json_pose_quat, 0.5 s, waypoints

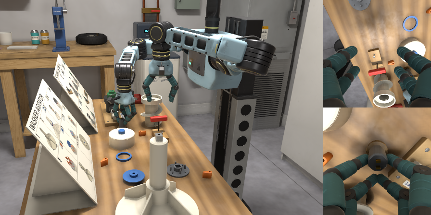R 460 60 44, 0 0 -100, 59 -80 0, 21, tips 19 -18 130, 19 19 131, -19 5 130, -19 -5 130. L 370 300 229, 0 -1 -100, 97 -25 0, 59, tips 19 38 131, 19 -38 131, -19 -38 131, -19 38 131. Base. Camera 636 1230 568, -26 -89 -37, -96 27 2
{"right": {"position": [0.460, 0.060, 0.044], "rotation": [0.002, -0.950, -0.312, 0.000], "gripper": 0.021, "thumb": [0.019, -0.018, 0.130], "index": [0.019, 0.019, 0.131], "middle": [-0.019, 0.005, 0.130], "ring": [-0.019, -0.005, 0.130]}, "left": {"position": [0.370, 0.300, 0.229], "rotation": [0.002, 0.792, 0.611, -0.002], "gripper": 0.059, "thumb": [0.019, 0.038, 0.131], "index": [0.019, -0.038, 0.131], "middle": [-0.019, -0.038, 0.131], "ring": [-0.019, 0.038, 0.131]}, "base": [0.000, 0.000, 0.000]}

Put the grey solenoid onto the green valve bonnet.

{"right": {"position": [0.465, 0.049, 0.109], "rotation": [0.001, -0.906, -0.422, 0.001], "gripper": 0.006, "thumb": [0.019, 0.007, 0.118], "index": [0.019, -0.021, 0.106], "middle": [-0.019, -0.028, 0.104], "ring": [-0.019, 0.029, 0.104]}, "left": {"gripper": 0.060, "thumb": [0.019, 0.037, 0.131], "index": [0.019, -0.037, 0.131], "middle": [-0.019, -0.037, 0.131], "ring": [-0.019, 0.037, 0.131]}}
